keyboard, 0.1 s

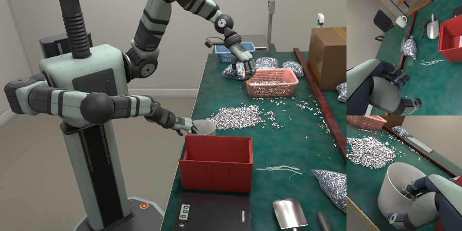R 0 671 1062, 12 92 37, 99 -12 -1, 33, tips 13 17 104, 18 62 106, 3 62 105, -10 62 102. L 215 452 1085, 0 100 0, -63 0 78, 36, tips 13 -15 104, 18 -64 106, 4 -63 105, -10 -64 102. Camera 1487, -4 48 87, 100 8 0

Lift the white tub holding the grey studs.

R> x8 thumb 0 2 0 index 0 -2 0 middle 0 -2 0 ring 0 -2 0
